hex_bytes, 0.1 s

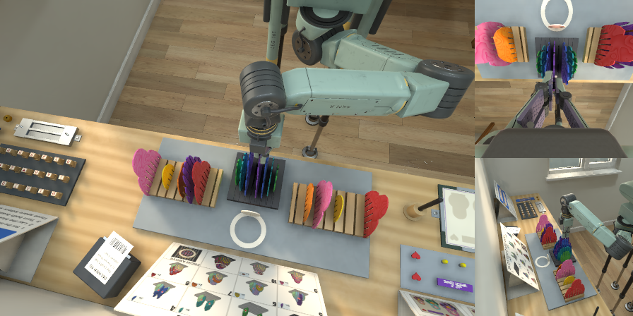R 21 618 266, 1 100 -1, -98 1 20, 2. Camera 1650, -5 92 38, 100 6 0

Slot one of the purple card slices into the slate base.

80080080F800800800FFF
